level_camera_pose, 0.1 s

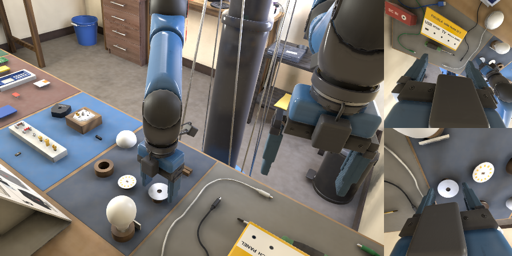R -28 541 479, 0 100 0, -82 0 57, 68. L 185 288 298, 0 100 0, -95 0 30, 94. Base. Camera 570, 5 60 80, 100 -9 0
R493635370500600500418500557068 L546572324500600500405500530094 B500500500

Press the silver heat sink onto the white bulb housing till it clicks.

R493636370500600500418500557068 L546572325
